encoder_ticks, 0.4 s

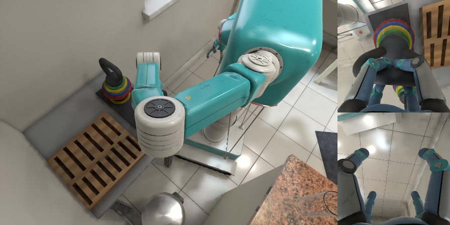R joints -15 53 -42 119 25 -70 106, 152 -333 668, 0 0 -100, 53 -85 0, 109, tips 0 -61 123, 61 0 123, 0 62 124, -61 0 123. L joints 92 81 -101 132 -90 66 166, 337 299 970, 0 0 -100, -14 99 0, 0, tips 0 7 119, 4 0 118, 0 -6 118, -5 0 118. Torso joints 489. Base. Camera 147 685 1670, 14 -45 -88, -94 -33 2
1874,2647,1565,3401,2329,1257,3249,109,0,-61,123,61,0,123,0,62,124,-61,0,123,3090,2965,896,3554,1020,2800,3935,0,0,7,119,4,0,118,0,-6,118,-5,0,118,489,0,0,2048

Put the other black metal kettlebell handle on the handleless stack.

1873,2648,1566,3401,2328,1259,3249,109,0,-61,123,61,0,123,0,61,124,-61,0,123,3085,2964,896,3552,1015,2797,3935,0,0,-8,108,-19,-2,98,-2,16,100,18,-2,100,489,0,0,2048
